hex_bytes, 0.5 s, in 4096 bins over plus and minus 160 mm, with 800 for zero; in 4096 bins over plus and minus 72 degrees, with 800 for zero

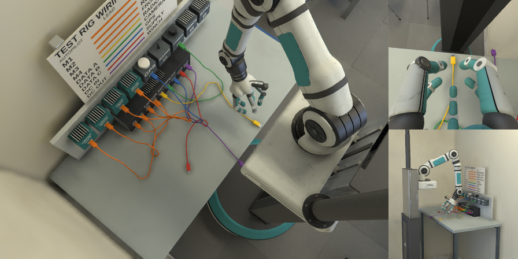R 244 1174 452, 40 81 -43, -92 37 -15, 52, tips 0 -34 146, 32 -11 147, 20 28 147, -20 28 146, -32 -11 146. Base. Camera 2126, 2 96 29, 100 -2 0

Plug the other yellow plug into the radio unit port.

8537679BD8A89165E8AB6800800800800800800800800800800800800800800800800800800
